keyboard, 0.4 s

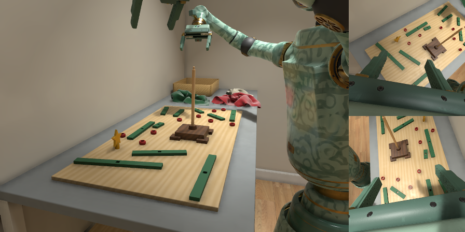R 92 1 1190, -19 73 -65, -96 1 29, 110. L -48 -54 605, -29 74 61, 91 1 42, 78. Base. Camera 341, 0 26 96, 100 0 0

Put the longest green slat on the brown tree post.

L> a14 f73 w14 q13 x44
